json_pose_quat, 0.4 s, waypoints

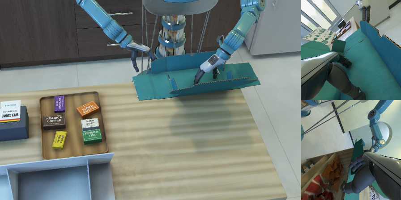R 368 -218 819, 51 12 -85, 4 99 16, 52, tips 15 13 124, 21 80 125, 4 80 125. L 478 37 816, 2 -1 -100, -39 92 -1, 88, tips 15 6 124, 21 -98 126, 4 -97 125. Base. Camera 1845 -529 2222, -67 16 -73, 18 98 5
{"right": {"position": [0.368, -0.218, 0.819], "rotation": [0.260, 0.041, 0.962, 0.071], "gripper": 0.052, "thumb": [0.015, 0.013, 0.124], "index": [0.021, 0.080, 0.125], "middle": [0.004, 0.080, 0.125]}, "left": {"position": [0.478, 0.037, 0.816], "rotation": [0.007, -0.196, 0.980, -0.006], "gripper": 0.088, "thumb": [0.015, 0.006, 0.124], "index": [0.021, -0.098, 0.126], "middle": [0.004, -0.097, 0.125]}, "base": [0.000, 0.000, 0.000]}

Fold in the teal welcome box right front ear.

{"right": {"position": [0.416, -0.206, 0.829], "rotation": [0.221, 0.044, 0.968, 0.111], "thumb": [0.015, 0.014, 0.125]}, "left": {"position": [0.475, 0.040, 0.805], "rotation": [0.001, -0.197, 0.980, 0.002], "gripper": 0.085, "thumb": [0.015, 0.003, 0.125], "index": [0.021, -0.097, 0.126], "middle": [0.005, -0.098, 0.126]}, "base": [0.000, -0.001, 0.000]}
